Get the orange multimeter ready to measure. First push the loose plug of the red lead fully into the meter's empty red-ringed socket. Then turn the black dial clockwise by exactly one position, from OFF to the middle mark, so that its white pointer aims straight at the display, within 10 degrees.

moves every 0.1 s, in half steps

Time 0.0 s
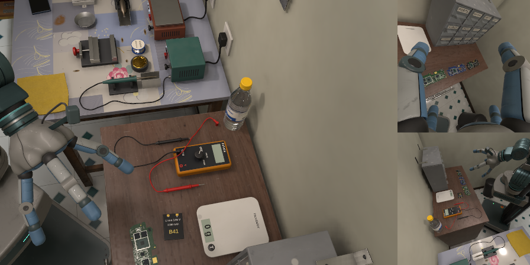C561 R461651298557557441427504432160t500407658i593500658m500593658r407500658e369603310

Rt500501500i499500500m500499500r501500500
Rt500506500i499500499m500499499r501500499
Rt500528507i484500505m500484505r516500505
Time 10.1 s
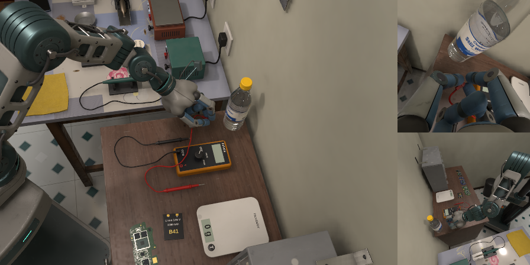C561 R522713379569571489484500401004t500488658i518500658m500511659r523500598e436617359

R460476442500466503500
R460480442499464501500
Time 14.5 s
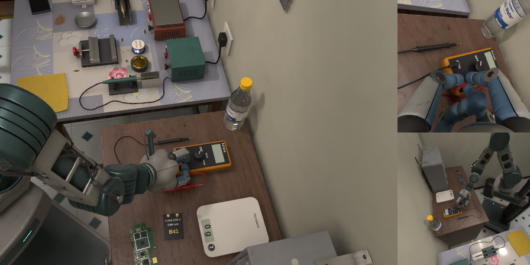C561 R506718344551572548568500427004t500488658i518500658m500511658r523500598e443609310

R499498499
R500494497t500507498
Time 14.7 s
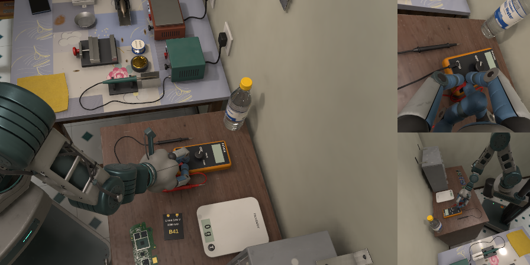C561 R506718344551572548568500427004t500488659i518500658m500511658r523500598e443609310

R500494497t500507497
Rt500506496m500492496
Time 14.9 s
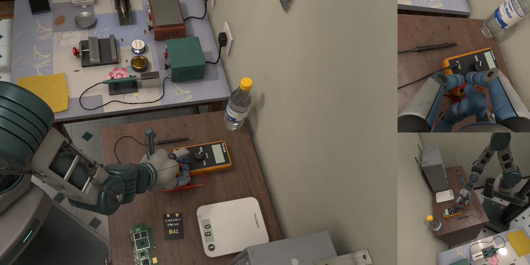C561 R506717343551572547568500427004t500489659i518500658m500512658r523500598e442608310

Rt500502497
hold
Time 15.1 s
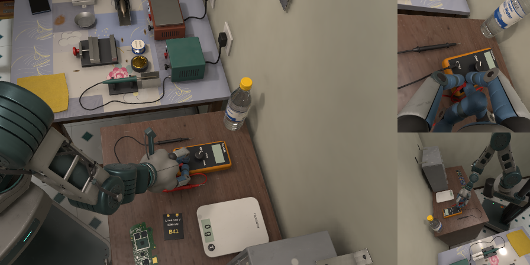C561 R506717343551572547568500427005t500488658i518500658m500512658r523500598e442608310

hold
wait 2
Rt500495499i504500499m500504500
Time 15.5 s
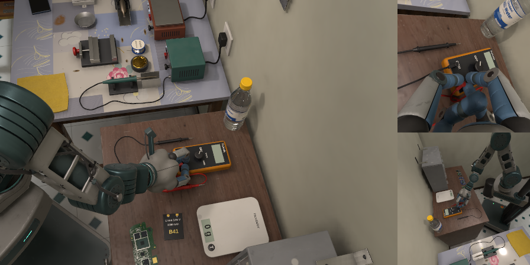C561 R506717343551572547568500427005t500487657i518500658m500511658r523500598e442608310

hold
Rt500495499
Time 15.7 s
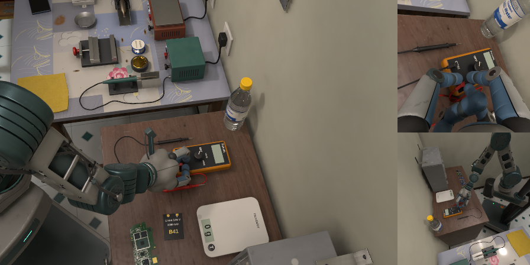C561 R506717343551572547568500427010t500484657i520500657m500513658r523500598e442608310

Rt500495499i504500499m500504500
Rt500494501m500504500
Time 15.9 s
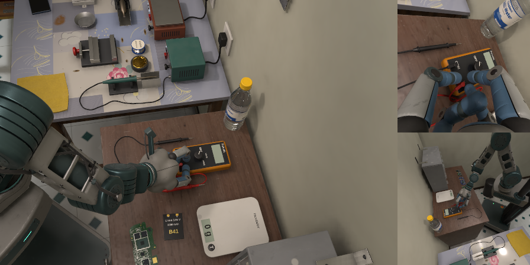C561 R506717343551572547568500427014t500482656i522500657m500515658r523500598e442608310

Rt500496501i504500499
Ri504500500m500504500
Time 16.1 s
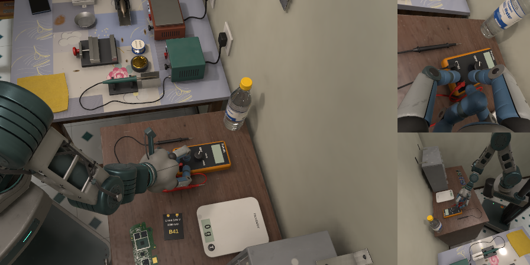C561 R506717343551572547568500427021t500478657i525500656m500518658r523500598e442608310

Ri505500501m500504500
Ri506500501
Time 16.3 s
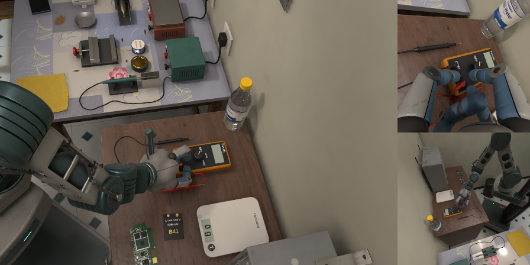C561 R506717343551572547568500427023t500478657i527500656m500520658r523500598e442608310

Ri506500501m500504500
Ri506500500
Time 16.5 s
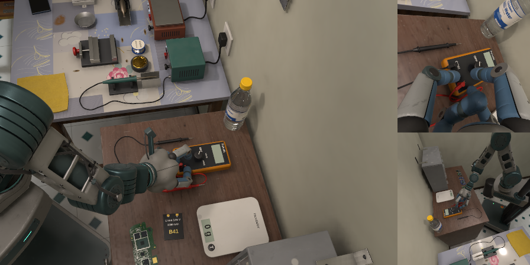C561 R506717343551572547568500427025t500478657i531500657m500522658r523500598e442608310

Ri506500500m500504499
Ri506500500m500504499
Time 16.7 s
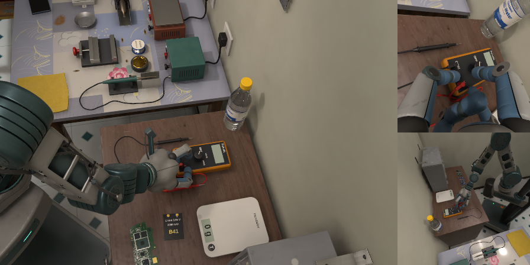C561 R506717343551572547568500427027t500478657i534500657m500524657r523500598e442608310

R501492501499498501500i505500501
R506478503496492504500
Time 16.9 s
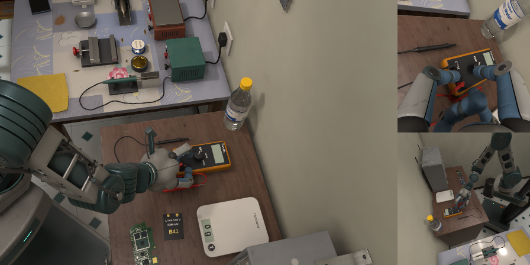C561 R506716344549573548569500428029t500478657i537500657m500526657r523500598e441608311

R512468510494490505500m500503499
R523466517494490505500
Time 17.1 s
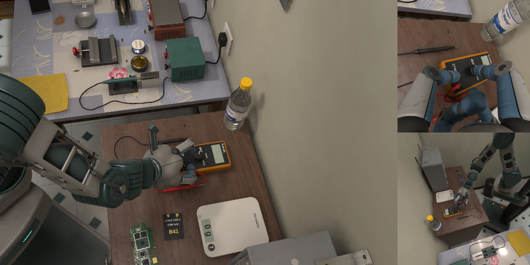C561 R507713345546575548572500431030t500478657i538500658m500527657r523500598e439606312

R531476525493488507500i501500500m500503500
R538492530493488507500m500505501
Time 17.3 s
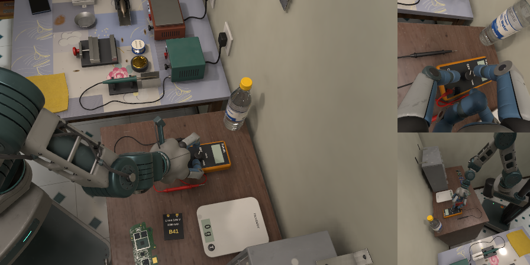C561 R510711347543577548574500433032t500478657i538500658m500528656r523500598e439606314

R537510528493488507500m500505501
R530524524494488505500m500505501
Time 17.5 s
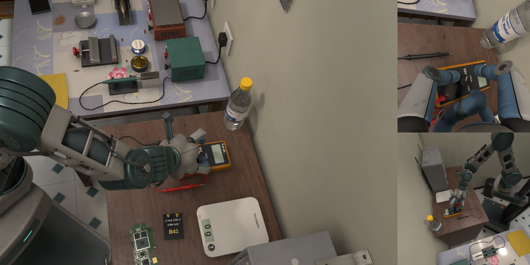C561 R514712350539579547577500436034t500478657i539500658m500531657r523500598e443607316

R519528515493490504500m500504500
R510526507494492503500m500504500
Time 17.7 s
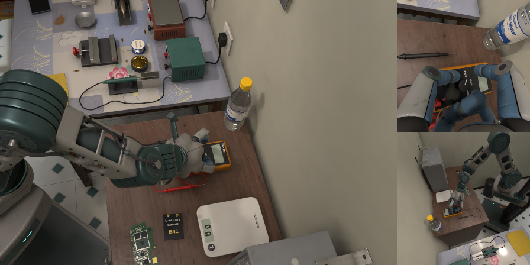C561 R516715352535581547580500440037t500478657i539500658m500534657r523500598e446610317

R504518502497496503500
R501510499499498501500m500502500
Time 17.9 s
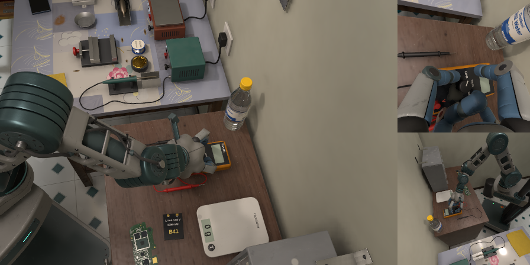C561 R516717352534582547581500441039t500478657i539500658m500535657r523500598e448611317

hold
hold
hold
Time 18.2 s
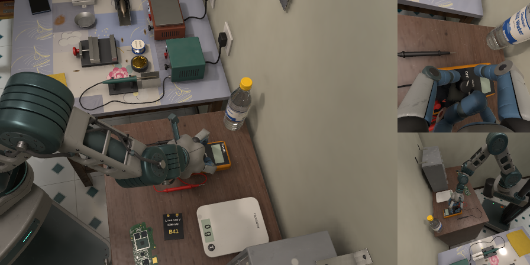C561 R516717352533582546581500441040t500478657i539500658m500536657r523500598e449611317

Rt500504501m500497501
hold
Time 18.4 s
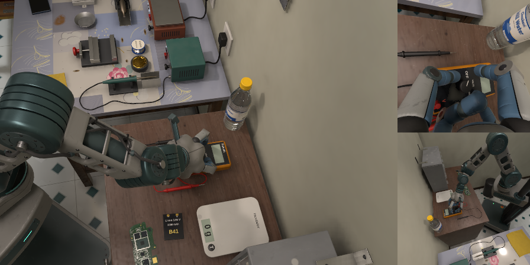C561 R516717352533582546581500441037t500479658i539500658m500535658r523500598e449611317

hold
Rt500504501m500497501
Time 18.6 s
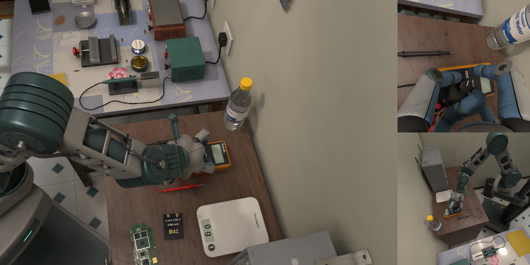C561 R516717352533582546581500441034t500481658i539500658m500534658r523500598e449611317

Rt500504501
Rt500505500m500497501
